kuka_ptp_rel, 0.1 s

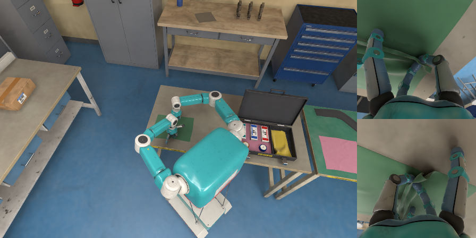R joints 77 42 -70 85 82 -87 -139, 521 -170 11, 0 0 -100, -96 -29 0, 0, tips 0 -13 122, 82 0 119, 0 -2 116, -81 0 120. L joints 94 16 -86 83 -88 78 -79, 421 -39 11, 0 0 -100, -96 -29 0, 0, tips 0 14 122, 80 0 119, 0 3 115, -82 0 119. Torso joints 357. Base. Camera -204 458 1360, 43 -39 -82, -66 -75 1

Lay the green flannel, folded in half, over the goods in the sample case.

R: PTP_REL {A1 0.09, A2 0.22, A3 0.11, A4 0.22, A5 0.13, A6 -0.16, A7 0.02}
R: SET_thumb({thumb_x 0.0, thumb_y 1.3, thumb_z -0.8})
R: SET_middle({middle_x 0.0, middle_y -1.0, middle_z -1.7})
R: SET_ring({ring_x 3.0, ring_y 0.0, ring_z 1.9})
L: PTP_REL {A1 0.06, A2 -0.02, A3 0.07, A4 -0.21, A5 0.08, A6 0.08, A7 -0.19}
L: SET_thumb({thumb_x 0.0, thumb_y -1.8, thumb_z -0.3})
L: SET_index({index_x -1.3, index_y 0.0, index_z 1.0})
L: SET_middle({middle_x 0.0, middle_y 1.4, middle_z -1.2})
